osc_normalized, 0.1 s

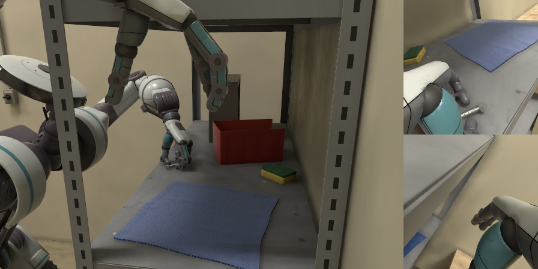R 621 -431 357, 0 0 -100, 100 0 0, 119, tips 21 -14 152, 30 130 154, 6 130 155. L 464 161 0, -15 -27 -95, -86 50 -1, 15, tips 24 -33 133, 26 -83 135, 8 -54 93. Camera 752 -858 431, -17 94 -28, 98 18 -1

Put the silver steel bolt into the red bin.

[0.000, 0.001, 0.000, 0.000, 0.000, 0.000, -1.00, 0.000, 0.000, 0.000, 0.000, 0.000, 0.000, 0.000, 0.000, 0.000, -0.001, -0.002, -0.011, -0.030, 0.017, -0.002, 0.74, 0.000, 0.000, 0.000, 0.000, 0.000, 0.000, 0.000, 0.000, 0.000]
